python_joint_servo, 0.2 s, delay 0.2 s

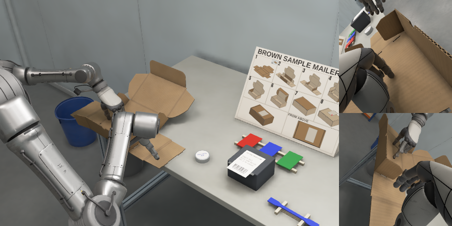R joints 2 40 -19 123 51 -63 -36, 509 -251 884, 26 -3 -96, 38 92 8, 87, tips 10 -1 134, 25 103 136, 7 102 135, -11 104 132. L joints 36 28 -51 91 65 -59 -41, 592 44 817, 9 -1 -100, -3 100 -1, 55, tips 11 -1 133, 14 -99 135, 7 -47 79, -10 -44 70. Torso joints 832. Base. Camera -249 -1177 1846, 56 60 -57, 69 -72 -8
right.servo_j([0.038, 0.701, -0.336, 2.153, 0.887, -1.106, -0.637])
right.gripper.move(0.087)
right.move_thumb(0.010, -0.001, 0.134)
right.move_index(0.025, 0.103, 0.136)
right.move_middle(0.007, 0.102, 0.135)
right.move_ring(-0.011, 0.104, 0.132)
left.servo_j([0.627, 0.493, -0.885, 1.588, 1.133, -1.023, -0.719])
left.gripper.move(0.055)
left.move_thumb(0.011, -0.001, 0.133)
left.move_index(0.014, -0.099, 0.135)
left.move_middle(0.007, -0.047, 0.079)
left.move_ring(-0.010, -0.044, 0.070)
torso.move(0.832)
base.move(0.000, 0.000, 0.000)

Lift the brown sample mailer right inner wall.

right.servo_j([-0.122, 0.561, -0.122, 2.126, 1.054, -1.096, -1.283])
left.servo_j([0.624, 0.486, -0.892, 1.562, 1.143, -1.017, -0.740])
left.gripper.move(0.052)
left.move_thumb(0.011, -0.004, 0.134)
left.move_index(0.017, -0.098, 0.136)
torso.move(0.831)
